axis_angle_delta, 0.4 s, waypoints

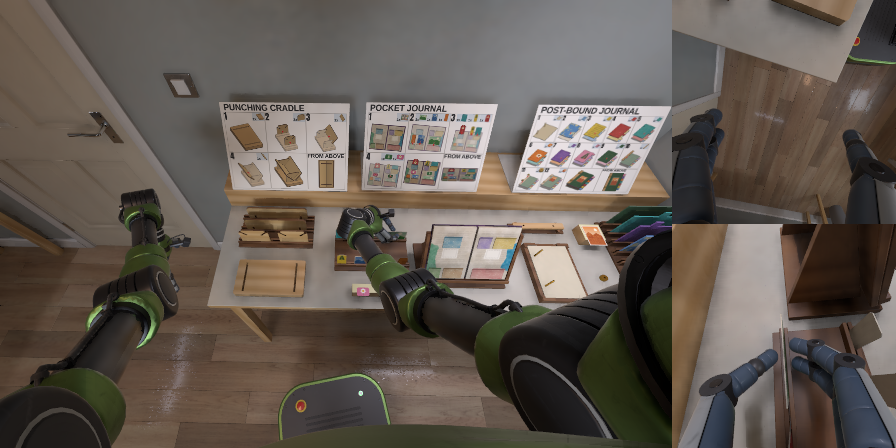R 593 -303 886, -14 -67 -73, -98 20 0, 13, tips 0 -15 145, 12 14 146, -12 15 146. L 569 399 944, 0 0 -100, -100 0 0, 126, tips 0 75 145, 12 -74 147, -12 -74 147. Base. Camera 104 -11 1804, 52 -10 -85, -18 -98 0

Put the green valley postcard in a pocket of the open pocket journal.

right position: 0.0 0.0 -0.1; rotation: 0.62 -0.63 0.46 0.1; gripper: 0.2; thumb: 0.0 0.6 0.1; index: 0.0 -0.5 0.0; middle: 0.0 -0.5 0.0
left position: 0.0 0.0 0.0; rotation: 0.70 -0.71 0.04 0.1
base: 0.0 0.0 0.0
